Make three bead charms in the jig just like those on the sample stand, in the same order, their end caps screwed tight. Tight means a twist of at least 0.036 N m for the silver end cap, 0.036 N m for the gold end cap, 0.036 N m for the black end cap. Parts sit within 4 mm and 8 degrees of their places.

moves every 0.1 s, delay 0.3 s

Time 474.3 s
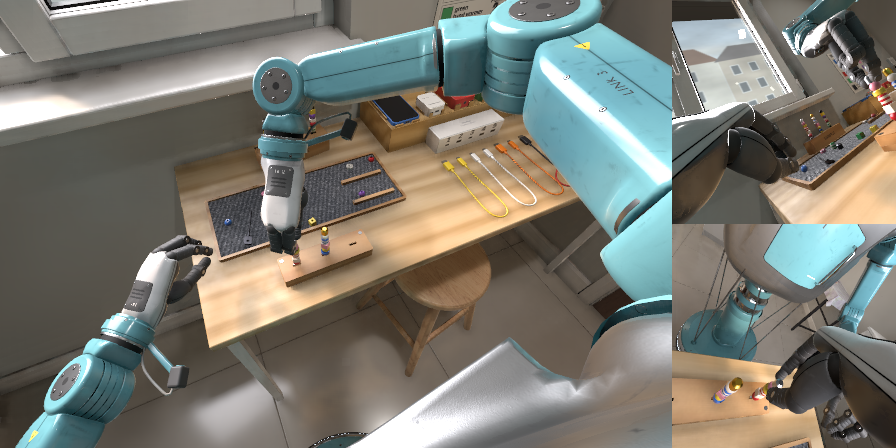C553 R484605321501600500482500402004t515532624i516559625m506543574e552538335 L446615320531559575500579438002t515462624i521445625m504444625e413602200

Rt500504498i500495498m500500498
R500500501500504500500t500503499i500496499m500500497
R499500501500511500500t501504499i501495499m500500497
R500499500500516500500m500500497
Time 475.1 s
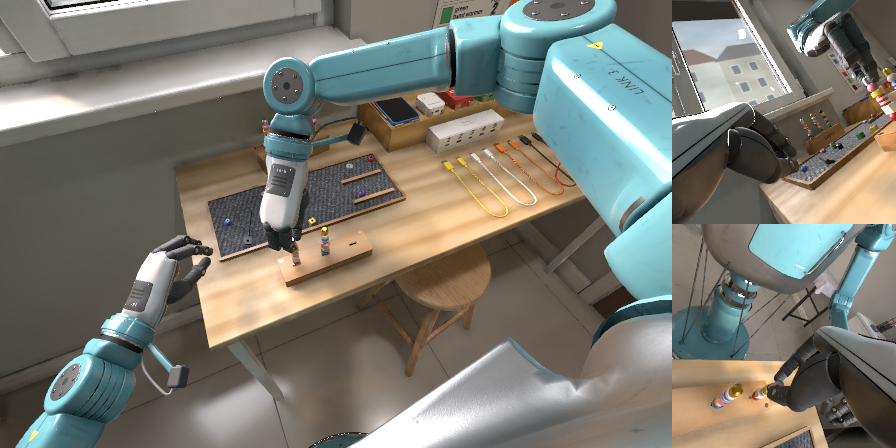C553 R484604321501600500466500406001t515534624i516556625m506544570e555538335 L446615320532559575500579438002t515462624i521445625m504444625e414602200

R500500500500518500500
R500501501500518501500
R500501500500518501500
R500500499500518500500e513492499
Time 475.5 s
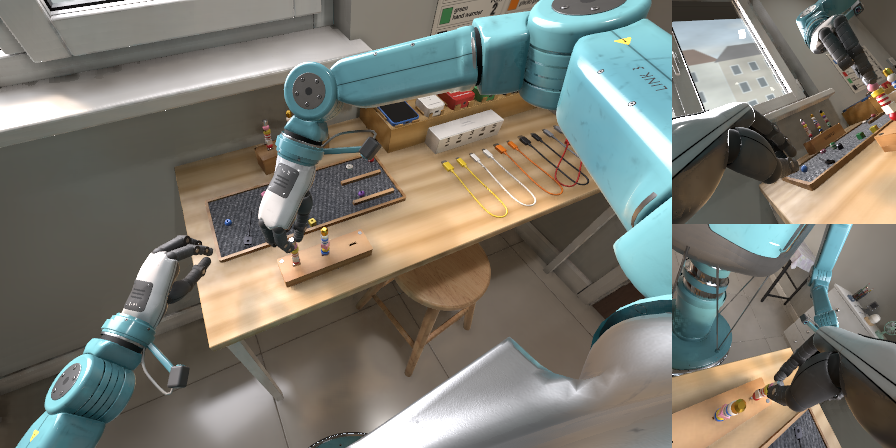C553 R484605321501600500445500417001t515534624i516556625m507544568e561537335 L445616321532559575500579438002t515462624i521445625m504444625e414602201

R500499499500519500500
R500500500500519500500
R500500501500518500500m500500499
R500500501500518500500
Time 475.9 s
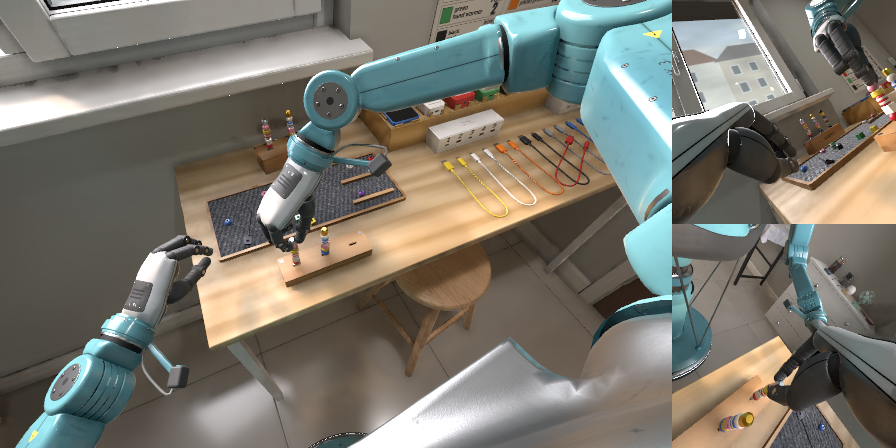C553 R484605321501600500423500437001t515534624i516556625m507544568e567535334 L445616320532559575500579438002t515462624i521445625m504444625e413602201

R500500501500519500500e505485497
R501500500500519500500
R501500499500518500500
R500500499500518500500e504495499
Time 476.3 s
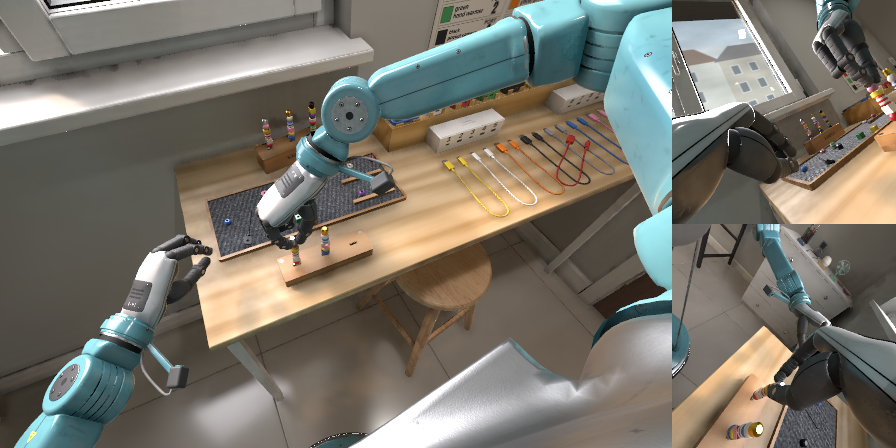C553 R484604321500600499409500460000t515535624i516556625m507544567e571531333 L446615320532559575500579438002t515462624i521445625m504444625e413601200

R499499500500518500500
R500500500500519500500
R501500500500519500500
R501500500500519500500
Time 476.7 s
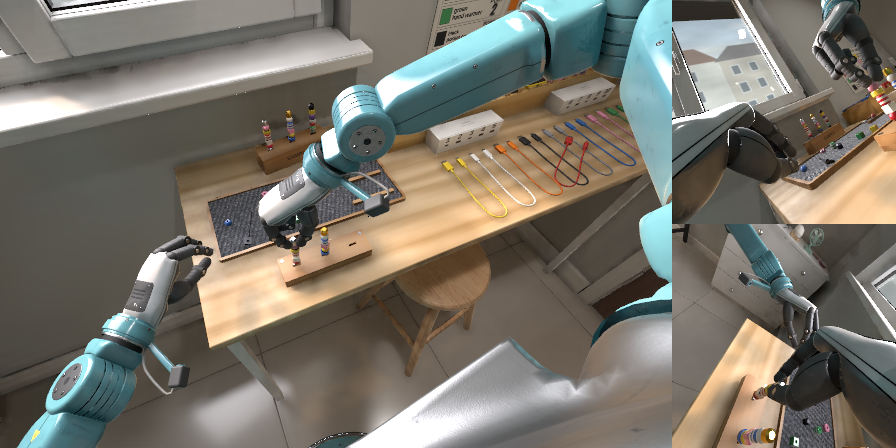C553 R481607322500600499401500483000t515535624i517555625m507544567e569528334 L442618320530559575501578438002t515462624i521445625m504444625e413603200

R500500500500519500500
R500500500500519501500
R500499500500519501500
R500500500500519500500
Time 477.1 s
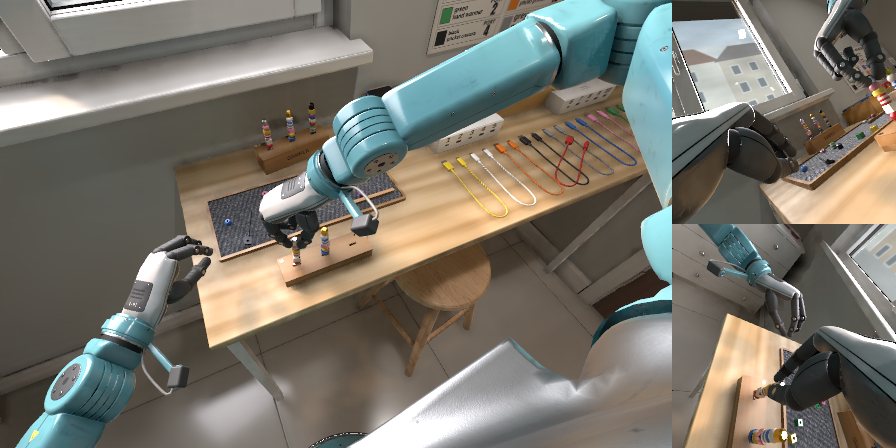C553 R484605322500600499401500511000t515535624i517555625m507544567e574529332 L445616321532559575500579438002t515462624i521445625m504444625e414602201

R500500500500518500500
R500500501501518500500
R501500501501519500500
R501500501500515500500e491503502
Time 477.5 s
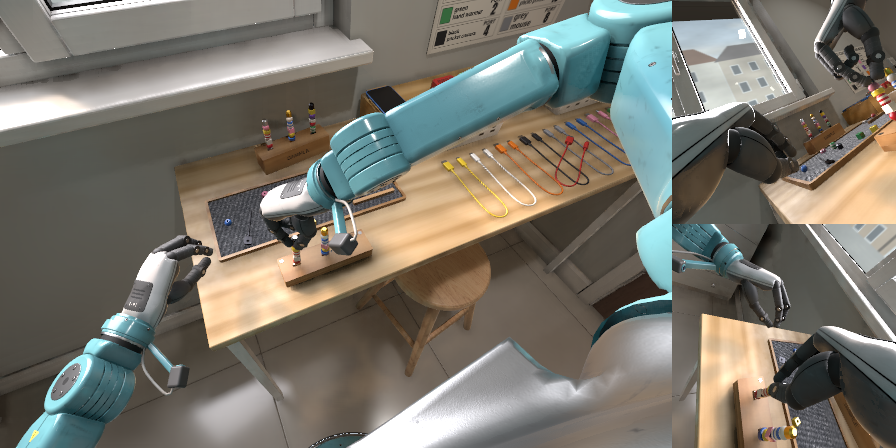C553 R484605321500600499406500535000t516538623i517554625m507544567e575534332 L445616321531559575500579438002t515462624i521445625m504444625e414602201

hold
R501500501500502500500t500502500i500497499
Rt500503499i500496498m500501499
Rt500504499i501495498m500501498
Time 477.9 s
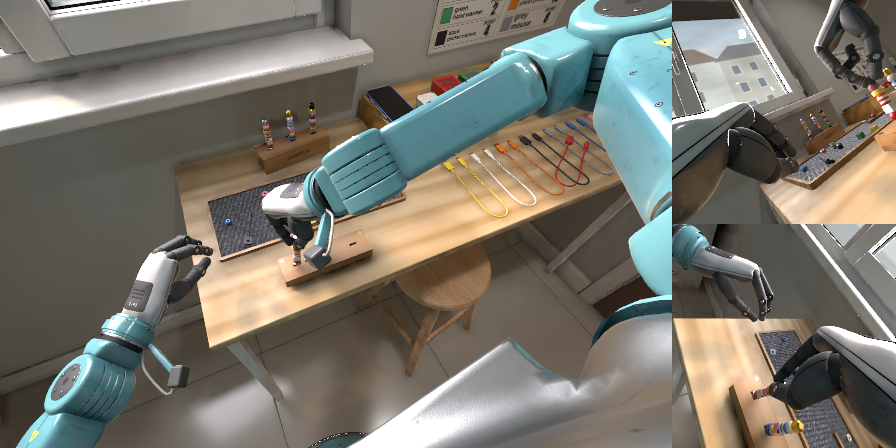C553 R484604322499600500418499558000t516538623i517554625m507544567e572537333 L446616320532559575500579438002t515462624i521445625m504444625e414602201

Rt500503499
Rt499500500i500499500m500499500
Rt499498501i499502501m500499501
Rt500497501i499503501
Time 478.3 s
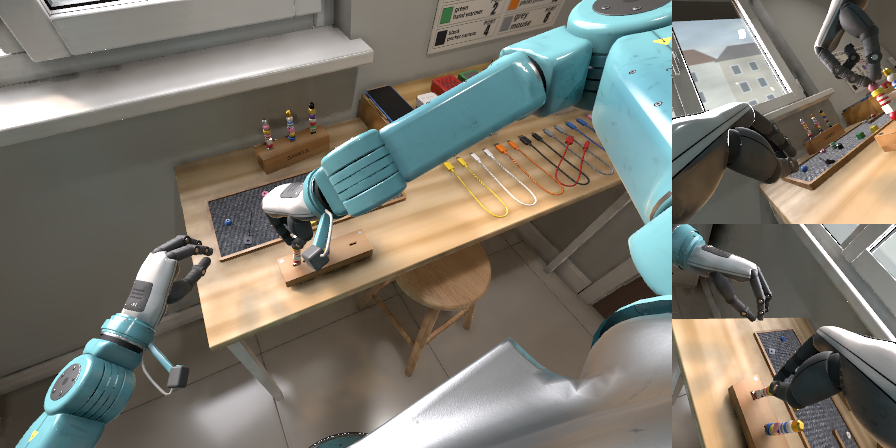C553 R484604322499600500419499558000t516540623i517552624m507545566e571536333 L446615320532559575500579438002t515462624i521445625m504444625e414602201

Rt500496500i500503500m500500501
Rt500496500i500504500
Rt500493500i499509500m500500502
Rt499493501i498512501m500499503
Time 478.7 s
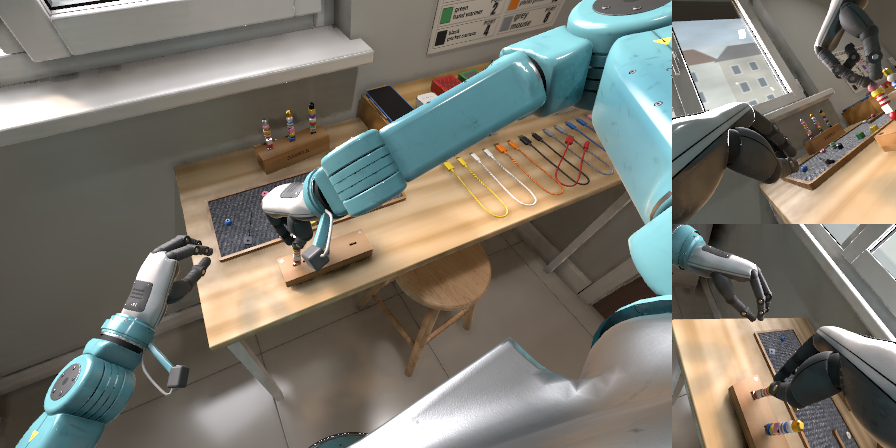C553 R484604322499600500419499558000t516538624i517554625m507544566e571536333 L446615320532559575500579438002t515462624i521445625m504444625e414602201

Rt500494501i498512501m500499504
Rt500496501i499505501m500499504
Rt500498500i499500500m500500502
Ri500498500m500500502
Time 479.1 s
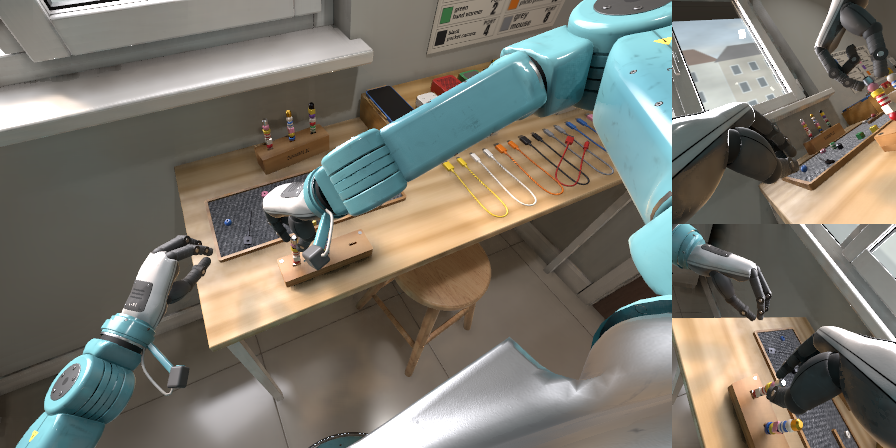C553 R484604322499600500419499558008t516531624i516564625m507543569e571536333 L446616320532559575500579438002t515462624i521445625m504444625e414602200

hold
Rm500501502
hold
hold
hold
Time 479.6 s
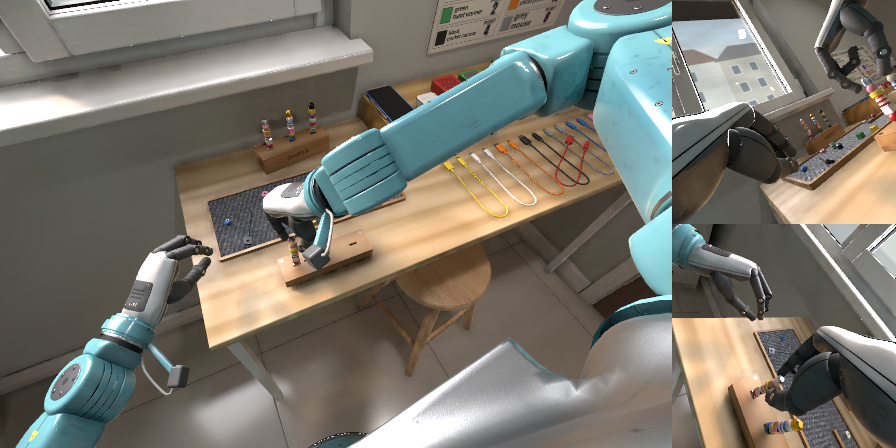C553 R484604322499600500419499558011t516529624i515566626m507543573e571536333 L446615320532559575500579438002t515462624i521445625m504444625e414602200

R500500500500499500500
R499500501500495500500
R498501503500490500500
R498501503500482500500
R499500502500476499500
R500500501500471500500e506483498
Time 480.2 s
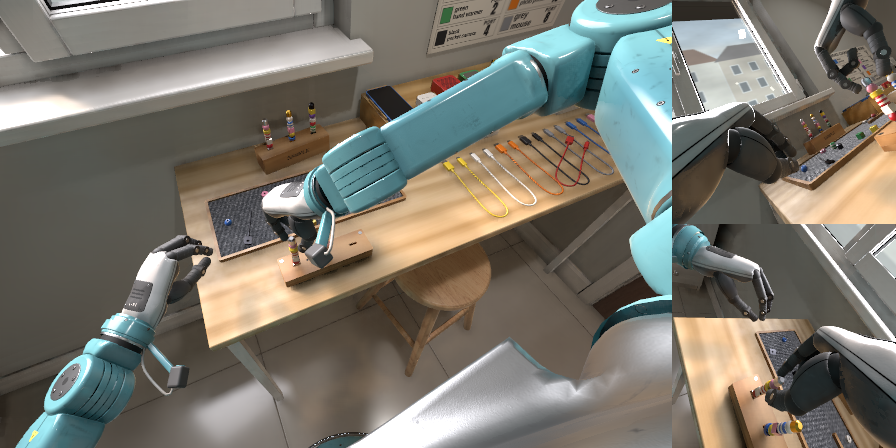C553 R484604322499600500417499556011t516529624i515566626m507543574e572536333 L446615320532559575500579438002t515462624i521445625m504444625e414602201

R500499500500468500500
R500499500500468500500
R500499501500470500500
R500500502501471500500e495498501
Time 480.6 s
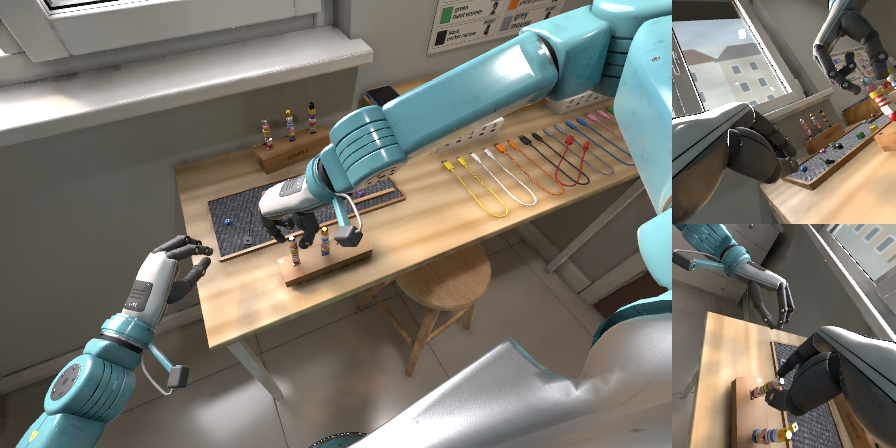C553 R484605322500600500402500521011t516529624i515566626m507543574e574532332 L445615320532559575500579438002t515462624i521445625m504444625e413602200

R500500501500471500500
R500501500500469500500
R500500499500467500500
R500499498500466500500
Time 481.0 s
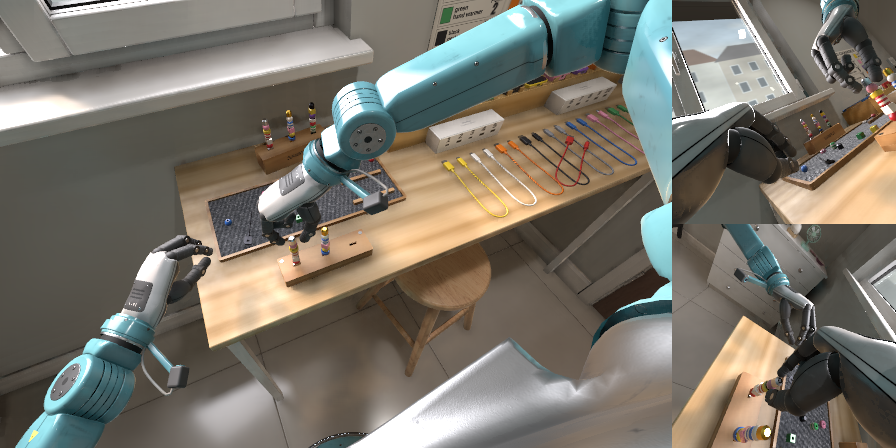C553 R484604323500600501402500478011t516529624i515566626m507543574e572526332 L446615320531559575500579438002t515462624i521445625m504444625e414602201

R500499498500466501500
R500500499500465500500
R500501500500465500500e472508503
R499500501500467500500
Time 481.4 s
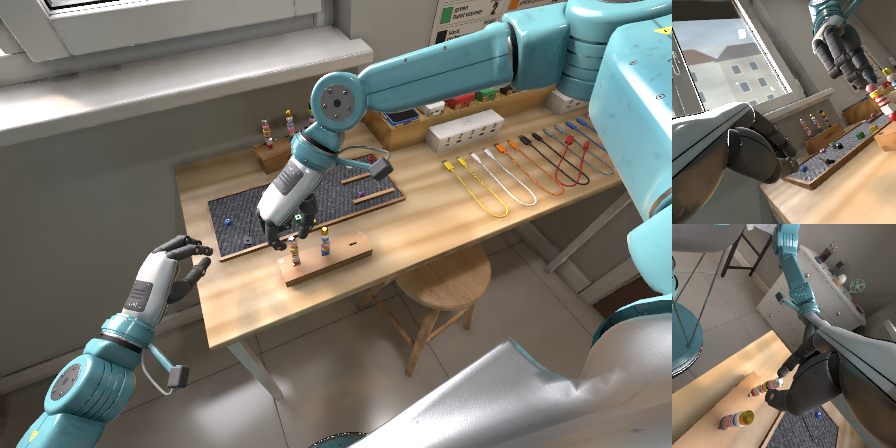C553 R484604323500600500422500437011t516529624i515566626m507543574e569534334 L446616320531559575500578438002t515462624i521445625m504444625e414602200

R500500501500470500500
R500500500501474500500
R500501500501480500500
R499501500501488499500
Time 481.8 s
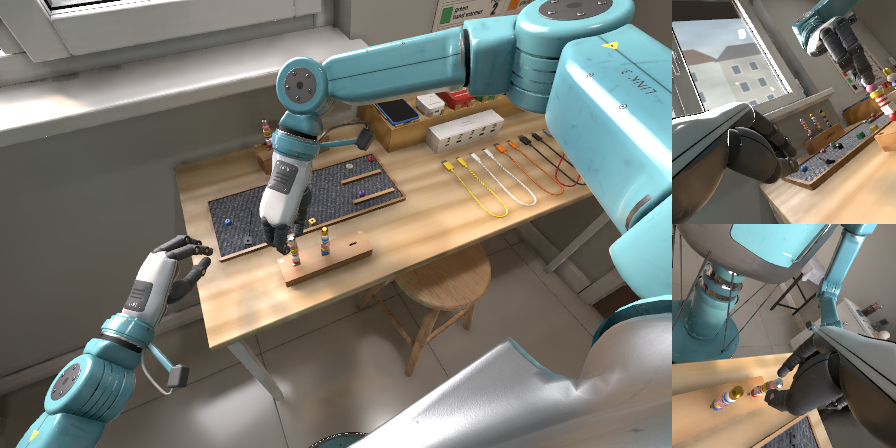C553 R484604323499600500461499408011t516529624i515566626m507543574e559538335 L446616320531559575500579438002t515462624i521445625m504444625e414602201

R500500500500495499500
R500500500
hold
hold
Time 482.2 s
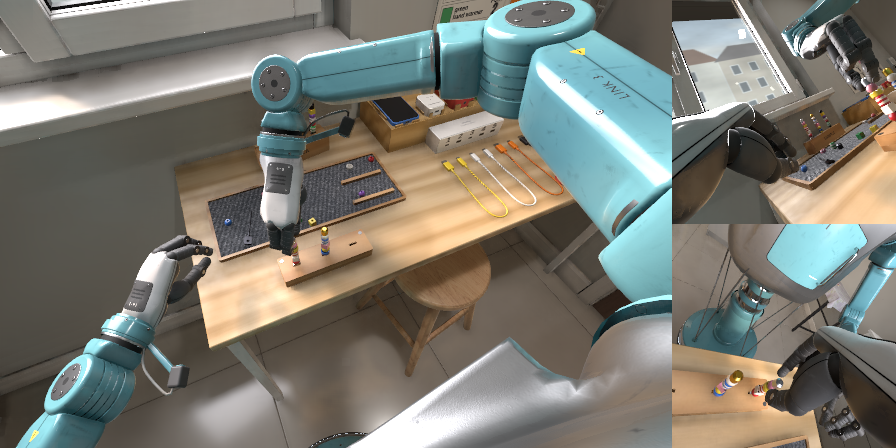C553 R484605323499600500485500401011t516529624i515566626m507543574e551540335 L446616320531559575500579438002t515462624i521445625m504444625e414602201

R499500500
R498500500t500502500i500497500
Rt499504500i500494500
hold
Rt500503500i501494500
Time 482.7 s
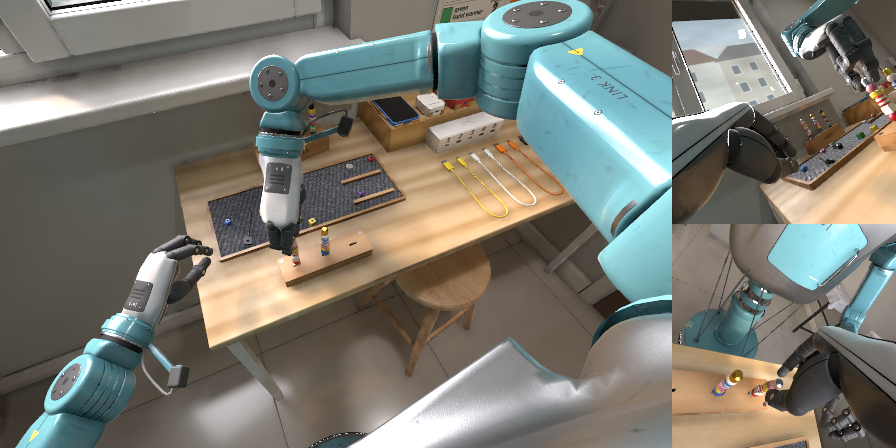C553 R483605323500600500485500401011t516529624i515566626m507543574e550540335 L445616320532559575500579438002t515462624i521445625m504444625e414602201

Rt500503500i501495500
Rt500503501
Rt500503500
Rt500501500i500497499
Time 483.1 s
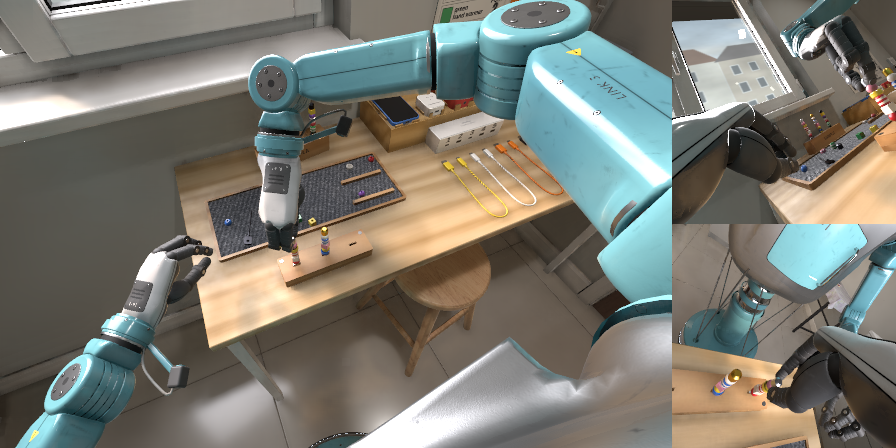C553 R483605323500600500485500401005t515532624i516560626m507543574e550540335 L445616320531559575500579438002t515462624i521445625m504444625e414602201

Rt501505498i501492498
Rt501510497i502488496m500500497
R500500500500501500500t501513496i502486495e500496500
R500500500500507500500t501512496m500500497
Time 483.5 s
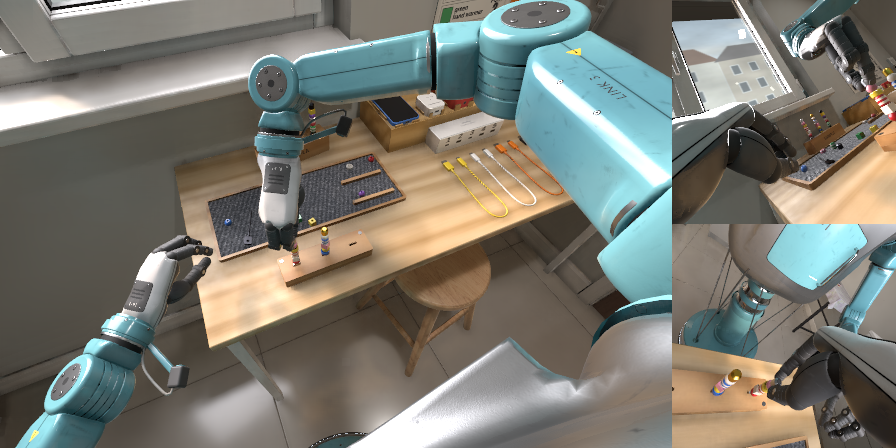C553 R483605323500600500485500401002t515534625i516558626m507543574e550540335 L445616320532559575500579438002t515462624i521445625m504444625e414602201

R500499499500514500500t501513496i502486495m500500497
R500499499500519500500m500500497
R500499500500520501500m500500497
R501500500500519501500
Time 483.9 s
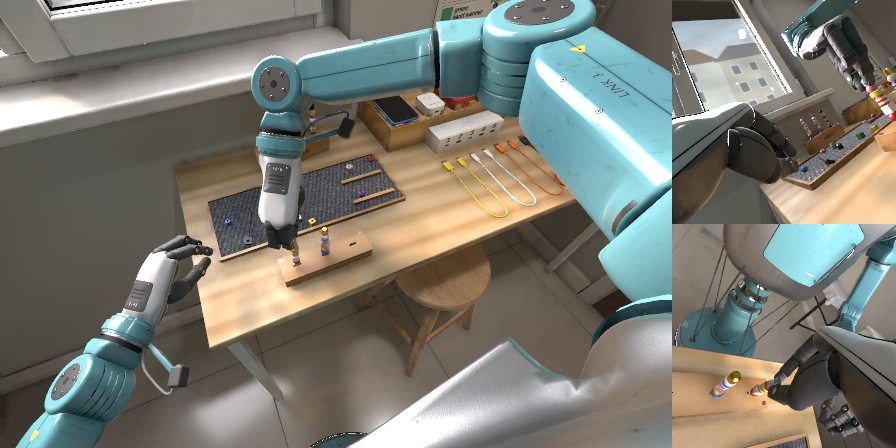C553 R483605323500600500478500402000t515535624i516556625m507544570e551539335 L445616321532559575500579438002t515462624i521445625m504444625e414602201

R501500500500519500500t502512496i502488496m500500497e517495500
R501500500500519500500t502511496i502489496m500500497
R500500500500519500500t502510497i502490496m500500497
R500500500500519500500m500501498
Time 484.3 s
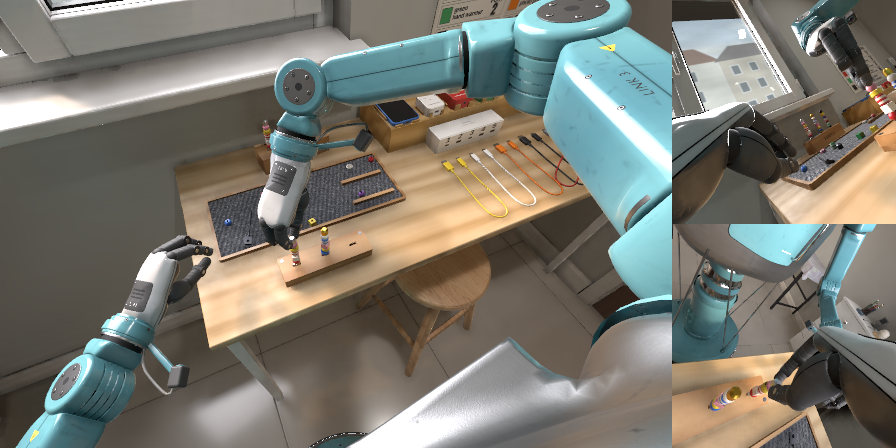C553 R483605322499600500452500412000t514535624i516555626m507544567e558539335 L445616321532559575500579438002t515462624i521445625m504444625e414602201

R500500500500519500500t503511496m500501498
R500500499500519501500t503513496i502488496e514491498
R501500499500520500500
R501500500500520500500t502513496
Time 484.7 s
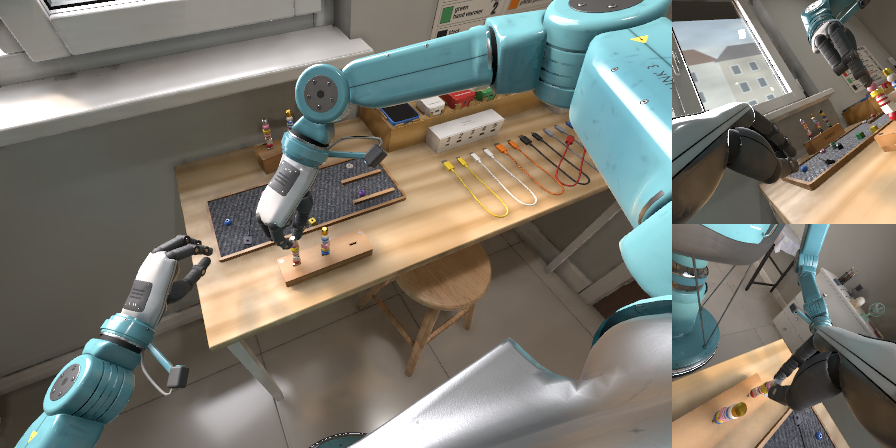C553 R483604322500600501433500426000t514535624i517555625m507544564e565536334 L446615320532559575500579438002t515462624i521445625m504444625e413601200

R501500500500519500500i501487495
R501500500500519500500
R500500500500519500500e504485498
R500500500500519500500
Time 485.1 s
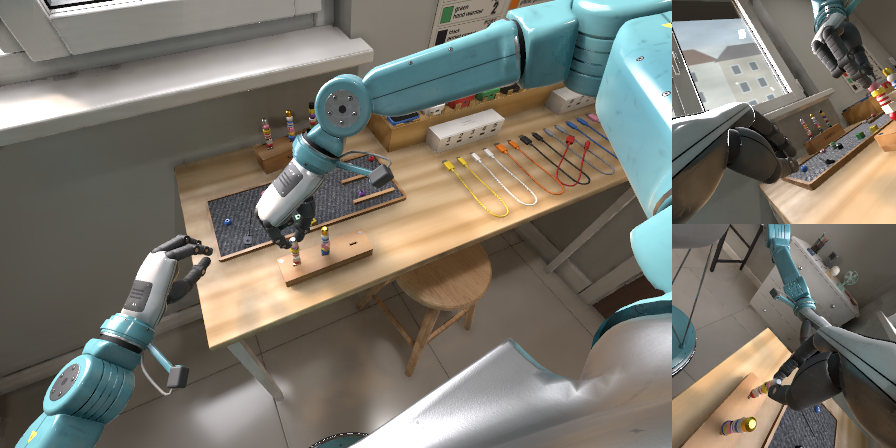C553 R484604322500600501413500451000t515535624i517556626m507545563e570533333 L446615320532559575500579438002t515462624i521445625m504444625e413601200

R500500499500519500500e503490498
R501500499499519500500
R501500499499518500500
R500501500500512500500
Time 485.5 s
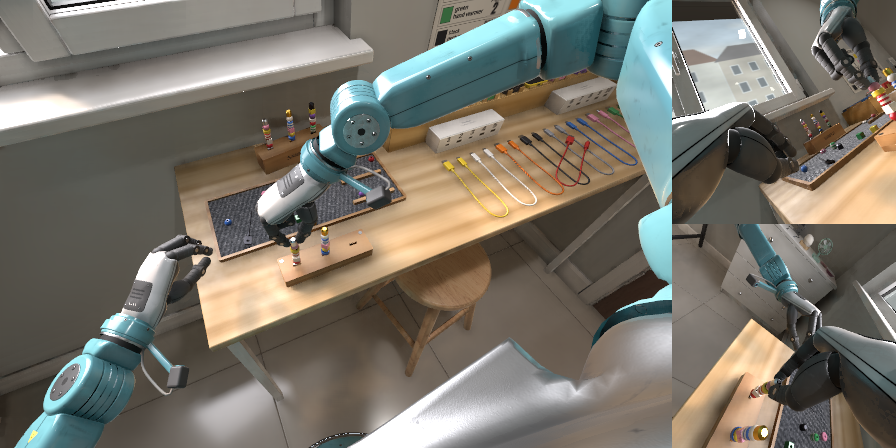C553 R484604322500600501403500476000t514535624i516555626m507545563e572527333 L446615320532559575500579438002t515462624i521445625m504444625e413601200

hold
hold
hold
Rt502507498i501494498
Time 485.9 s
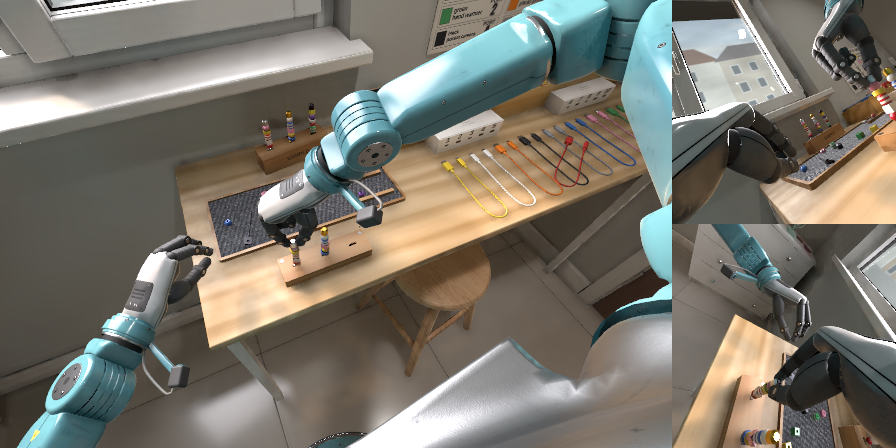C553 R481607323500600500400500495000t514535624i516555626m507545563e570529334 L442618320530559575501579438002t515462624i521445625m504444625e413603200

Rt500501500i500499500
Rt500499500i500501500
Rt500498500i500501500
R500500500t500498500i500502500
Rt500497500i499503500
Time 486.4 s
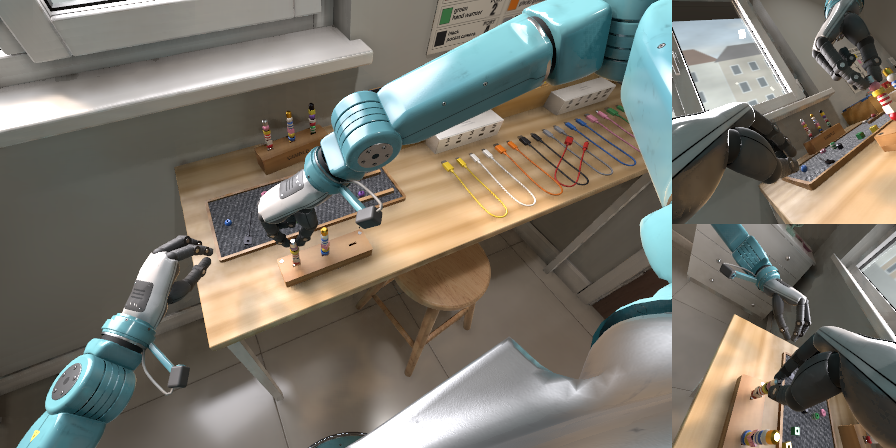C553 R481607323500600500400500495001t515535624i516556626m507545563e570529334 L442617320530559575501579438002t515462624i521445625m504444625e413603200

Rt501493500i499509499m500499504
Rt501495500i499507499
Rt501498500m500498505
Rm499500506
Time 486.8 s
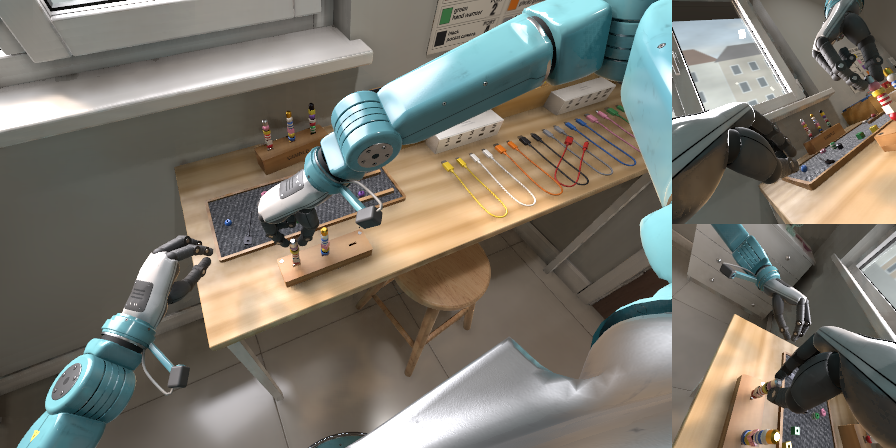C553 R481607323500600500400500495006t514531624i516559626m507545563e570529334 L442617320530559575501579438002t515462624i521445625m504444625e413603200

R500500500500498500500
R501499499500494500500m500501504
R502499499500488500500m500500502
R502500500500482500500m500500502
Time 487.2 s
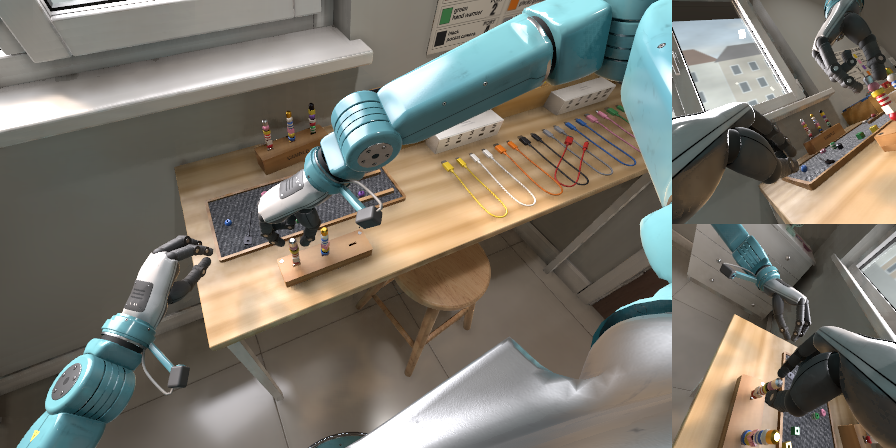C553 R481607322500600500400500495012t515528624i515566625m506543570e570529334 L442617320530559575501579438002t515462624i521445625m504444625e413603200

R501500501500476500500m500500502
R500500500500472500500
R499500499500469500500
R499500499500469500500
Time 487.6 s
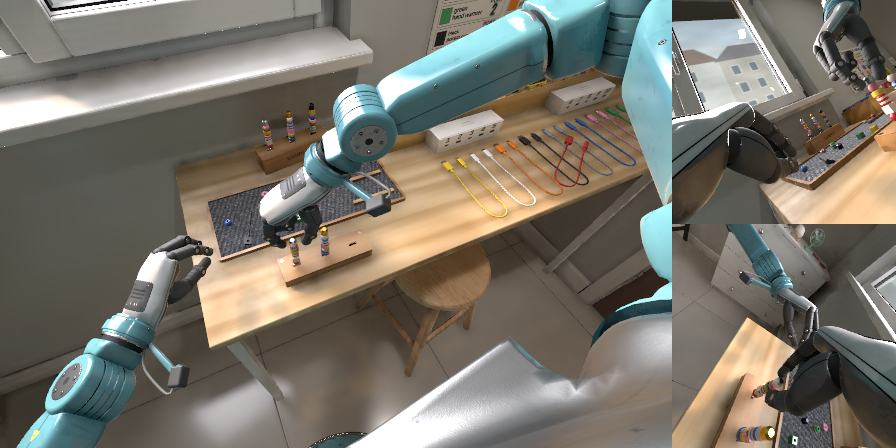C553 R481606322500600501402500479012t515528624i515566625m506543573e569528334 L442617320530559575501579438002t515462624i521445625m504444625e413603200

R499500499500469500500
R500500500500469500500
R500500500500469500500
R500500500500469500500e475504503
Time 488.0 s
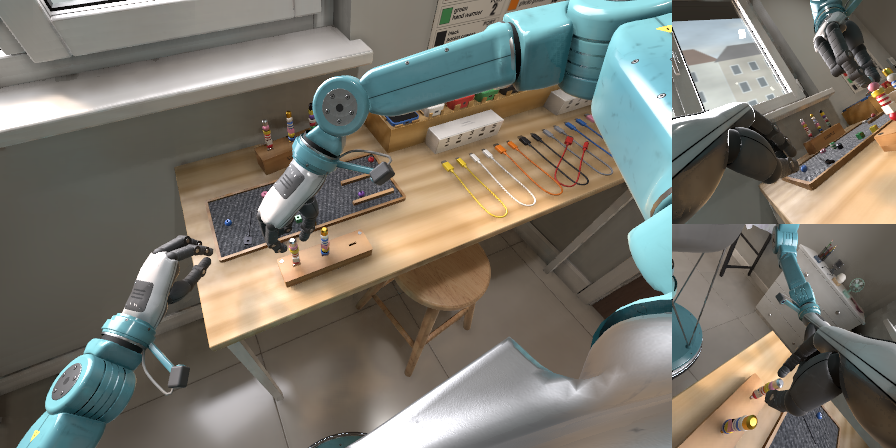C553 R481606322500600501419500441012t515528624i515566625m507543574e566535335 L442617320530559575501578438002t515462624i521445625m504444625e413603200

R500500499500471500500
R500500500501473500500
R500500500501478500500
R500500501500484499500
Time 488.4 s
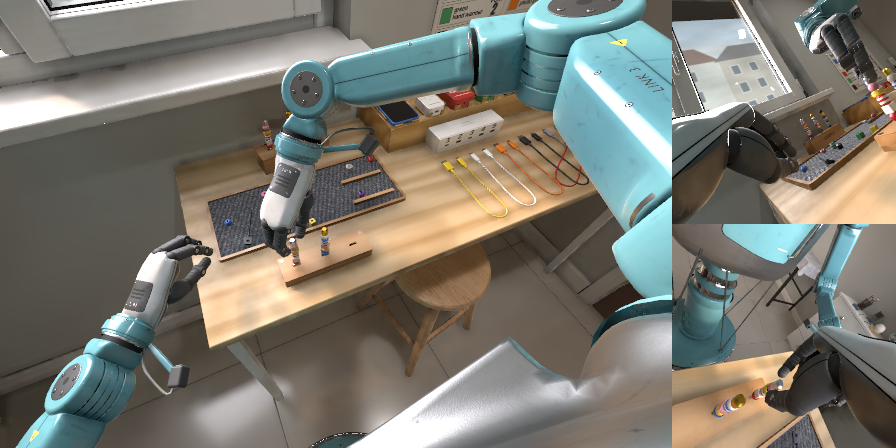C553 R484605322499600500451500413012t515528624i515566625m507543574e561538335 L445616321531559575500579438002t515462624i521445625m504444625e414602201

R499500501500491499500
R499500500500496500500
hold
hold
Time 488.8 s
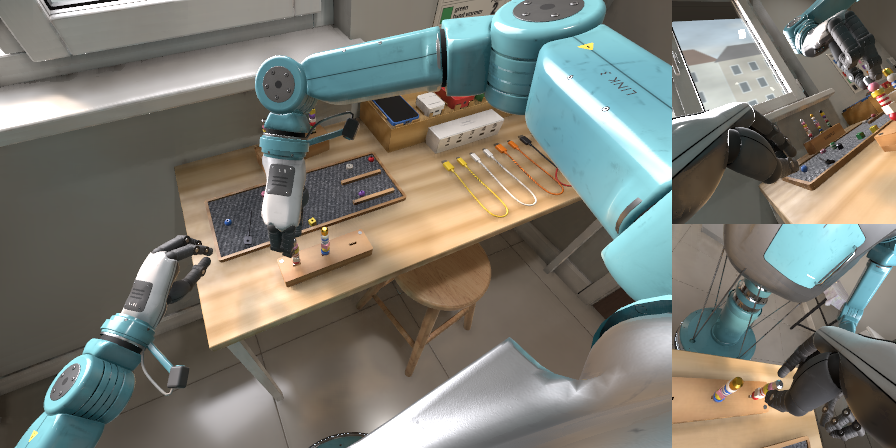C553 R484604322500600500483500402012t515528624i515566625m507543574e553539335 L445615320531559575500579438002t515462624i521445625m504444625e413602200

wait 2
R499500501t500503500i500499500
Rt500505500i500496500
hold
Rt500504500i500496500
Rt500504500i501496500
